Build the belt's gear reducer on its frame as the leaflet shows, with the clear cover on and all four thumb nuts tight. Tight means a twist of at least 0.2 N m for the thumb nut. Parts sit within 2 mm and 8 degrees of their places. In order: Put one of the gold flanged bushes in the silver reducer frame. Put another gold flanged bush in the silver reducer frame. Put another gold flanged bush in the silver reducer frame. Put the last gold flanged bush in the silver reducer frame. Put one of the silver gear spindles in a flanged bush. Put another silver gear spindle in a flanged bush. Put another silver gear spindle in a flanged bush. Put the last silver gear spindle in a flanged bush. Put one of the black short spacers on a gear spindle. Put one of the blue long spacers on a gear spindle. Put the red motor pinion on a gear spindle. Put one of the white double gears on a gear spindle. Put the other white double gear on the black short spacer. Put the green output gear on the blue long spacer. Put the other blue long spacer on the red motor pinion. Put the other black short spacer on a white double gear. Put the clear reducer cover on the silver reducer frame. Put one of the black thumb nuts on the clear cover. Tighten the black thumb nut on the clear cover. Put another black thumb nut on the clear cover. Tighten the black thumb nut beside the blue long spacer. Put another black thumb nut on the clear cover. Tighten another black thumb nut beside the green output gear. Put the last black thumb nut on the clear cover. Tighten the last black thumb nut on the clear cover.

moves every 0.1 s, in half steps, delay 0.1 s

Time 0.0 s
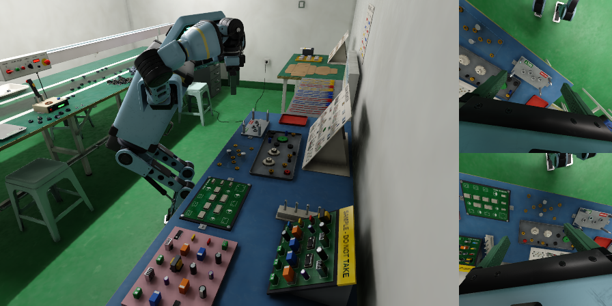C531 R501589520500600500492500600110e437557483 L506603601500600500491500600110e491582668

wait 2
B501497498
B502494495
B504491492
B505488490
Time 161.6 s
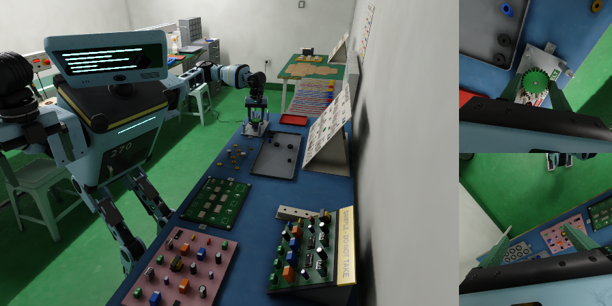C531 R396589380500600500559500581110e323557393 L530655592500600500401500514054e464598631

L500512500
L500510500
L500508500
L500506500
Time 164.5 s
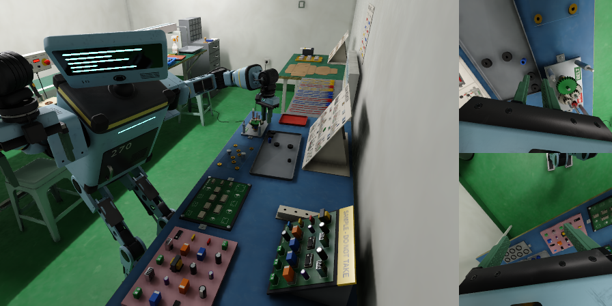C531 R396589380500600500559500581110e323557393 L543646569500600500440500580025e486606616

L515524470500530500503
L512544477500520500500
L506554485500512498495e504504498
L503550494e498500502
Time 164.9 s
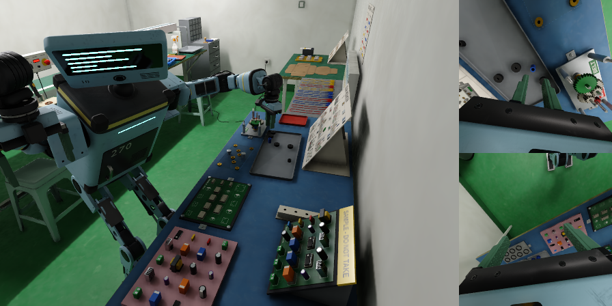C531 R396589380500600500559500581110e323557393 L546653563500600500457500590028e489609613

L502538498
L500524500
L500510500
hold
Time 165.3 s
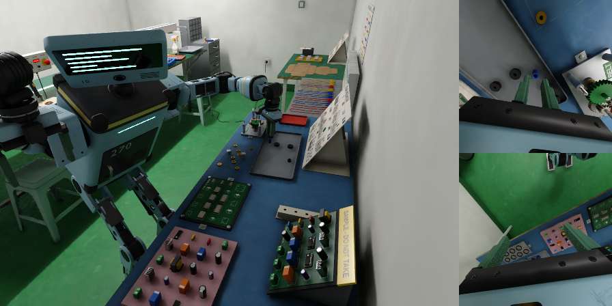C531 R396589380500600500559500581110e323557393 L546660562500600500458500591023e489609613

hold
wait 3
L500508500
L500516500
L500524500
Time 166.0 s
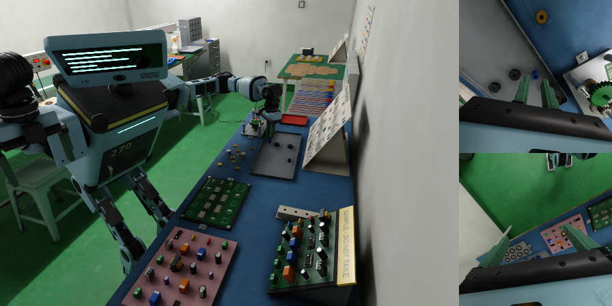C531 R396589380500600500559500581110e323557393 L546661562500600500458500591023e488609613

L500528500
L500526500
L500518500
hold
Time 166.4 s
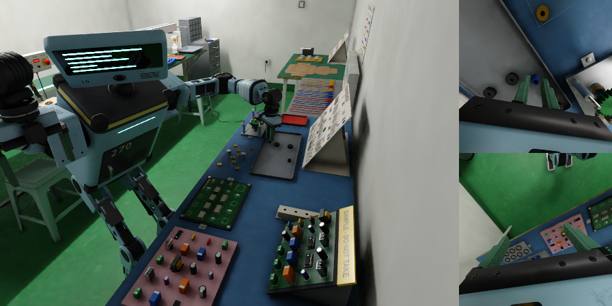C531 R396589380500600500559500581110e323557393 L546667562500600500458500591023e488610613

hold
L500500500500500500477
hold
hold
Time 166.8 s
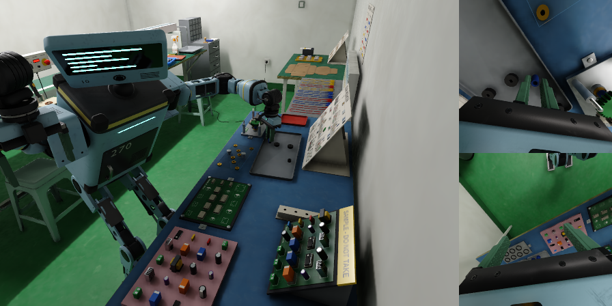C531 R396589380500600500559500581110e323557393 L546667562500600500458500591014e488610613

hold
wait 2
L500490500
L500478500
L500456500
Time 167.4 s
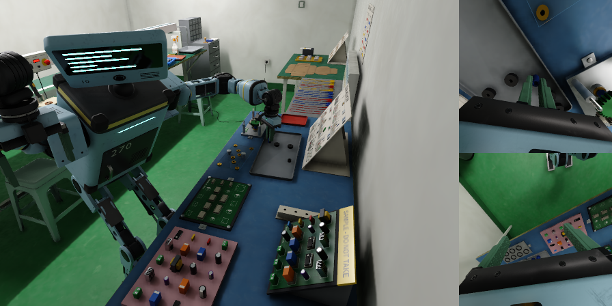C531 R396589380500600500559500581110e323557393 L546665562500600500458500591014e488610613

L498434502
L497416510500498500500
L495412525500494502500
L491436551500482502500
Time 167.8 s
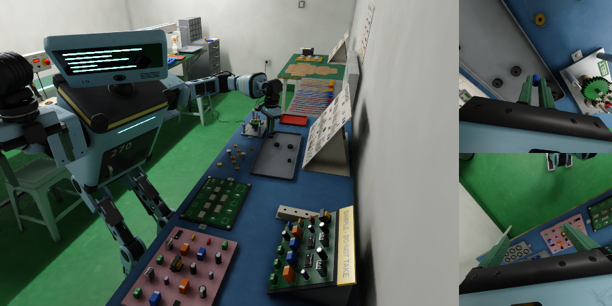C531 R396589380500600500559500581110e323557393 L546650564501600500457500590014e488607614

L486466576500470500500
L481486588500466500500
L482496592500466500500
L482502592500466502500
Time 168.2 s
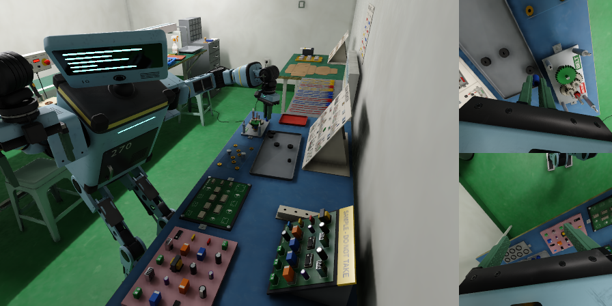C531 R396589380500600500559500581110e323557393 L542643580500600500438501579014e477602623

L482502594500464502500e446484536
L482500594500466500500e447490532
L482500592500466500500
L483502586502468500500
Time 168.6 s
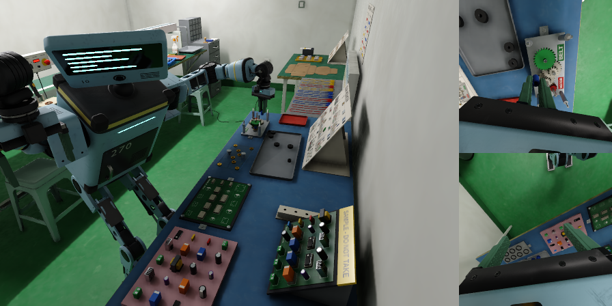C531 R396589380500600500559500581110e323557393 L538643601500600499420500560014e466599630

L484504578502470500500
L488510558500478500500
L494516535500488500500
L498516516
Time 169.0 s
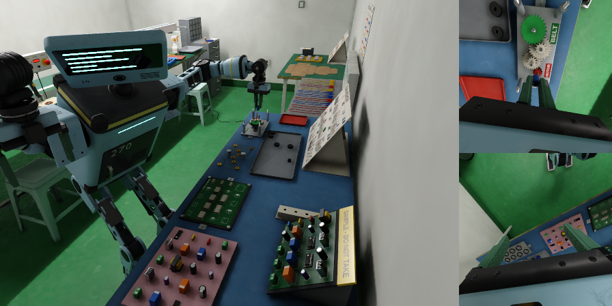C531 R396589380500600500559500581110e323557393 L535645616500600499410500543014e460597632

L499512506
hold
hold
hold
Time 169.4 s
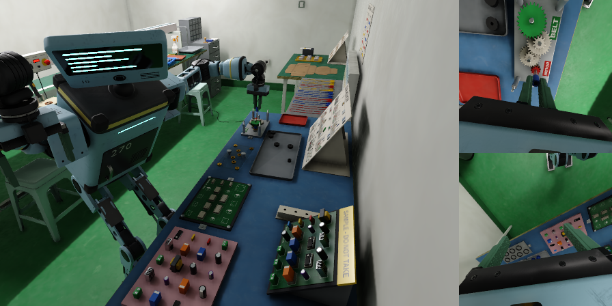C531 R396589380500600500559500581110e323557393 L534647617500600500410500543014e459597633

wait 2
L500502500
L500506500
L500510502
L502510502
L500510500
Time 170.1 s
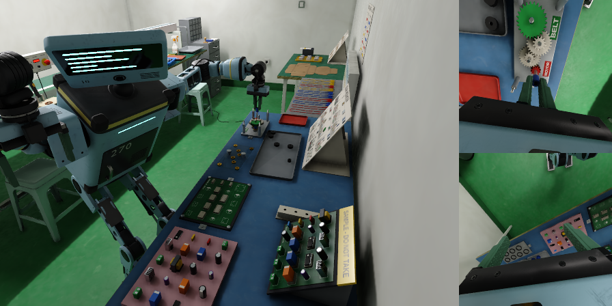C531 R396589380500600500559500581110e323557393 L534648618500600500410500543014e459597633

L500512500
L500512500
L500510500
L500510500
